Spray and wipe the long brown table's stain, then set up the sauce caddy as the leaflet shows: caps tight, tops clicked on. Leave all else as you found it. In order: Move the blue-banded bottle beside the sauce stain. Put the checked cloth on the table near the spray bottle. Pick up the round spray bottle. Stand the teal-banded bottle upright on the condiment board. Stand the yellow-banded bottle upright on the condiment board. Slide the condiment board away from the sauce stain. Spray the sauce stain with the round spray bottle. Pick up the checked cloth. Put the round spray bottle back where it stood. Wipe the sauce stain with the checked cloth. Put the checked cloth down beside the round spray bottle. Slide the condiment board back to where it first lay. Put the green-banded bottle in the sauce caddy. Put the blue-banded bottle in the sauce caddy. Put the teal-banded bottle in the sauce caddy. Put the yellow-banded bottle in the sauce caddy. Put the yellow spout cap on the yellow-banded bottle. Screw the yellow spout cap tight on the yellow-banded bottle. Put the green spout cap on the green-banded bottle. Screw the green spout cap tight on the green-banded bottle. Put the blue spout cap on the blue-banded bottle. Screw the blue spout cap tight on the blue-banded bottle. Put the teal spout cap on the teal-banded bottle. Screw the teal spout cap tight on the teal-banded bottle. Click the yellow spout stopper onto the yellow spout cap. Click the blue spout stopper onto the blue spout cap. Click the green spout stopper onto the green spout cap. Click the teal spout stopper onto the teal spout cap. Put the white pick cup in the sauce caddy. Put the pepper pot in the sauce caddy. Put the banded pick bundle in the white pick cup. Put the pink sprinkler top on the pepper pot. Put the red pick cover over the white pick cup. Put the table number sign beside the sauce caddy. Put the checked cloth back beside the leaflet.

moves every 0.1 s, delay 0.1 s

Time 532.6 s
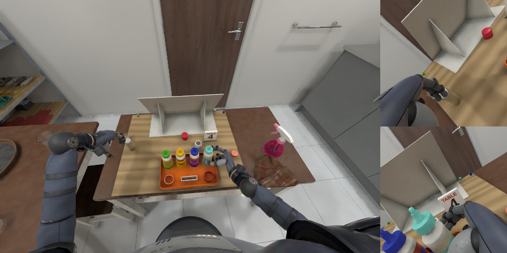C550 R522653334413536534537500593049t515514624i523580625m506575625r490540566l478539559e603618235 L415637334500600500469501405059t515490624i524416625m506416625r490459567l478461560e410626243

Rt500504500i500495500m500501500
Rt500499500i500495500m500501500
Rt500499500i500495500
Ri500495500
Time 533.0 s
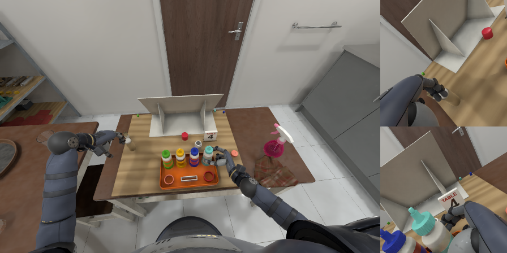C550 R522653334413536534537500593043t515516625i523574626m506574626r490540566l478539559e603618235 L415637334500600500469501405059t515490624i524416625m506416625r490459567l478461560e410626243

R499500500t500507499i500497499m500496499r500500499
Rt501516498i500494499m500493498r500500497l501501498
Rt502523496i499491498m500490497
Rt502522496i499490498r500500497l501501497
